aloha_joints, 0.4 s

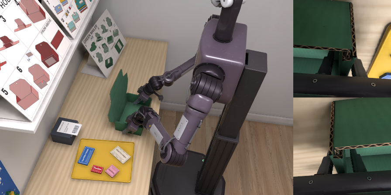R joints -1 30 -48 98 12 -55 44, 439 -119 27, 53 1 -85, -2 100 0, 32. L joints 13 36 -66 98 7 -59 65, 436 110 26, 52 1 -85, -2 100 0, 32. Torso joints 876. Base. Camera 121 1046 1349, 15 -67 -73, -96 -27 5
[0.228, 0.626, -1.147, 1.708, 0.128, -1.022, 1.138, 0.29, -0.012, 0.523, -0.846, 1.717, 0.202, -0.952, 0.774, 0.29, 0.876, 0.000, 0.000, 0.000]

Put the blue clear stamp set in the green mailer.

[0.147, 0.681, -0.947, 1.961, -0.022, -1.198, 1.144, 0.38, -0.062, 0.565, -0.725, 1.970, 0.112, -1.138, 0.762, 0.33, 0.876, 0.000, 0.000, 0.000]
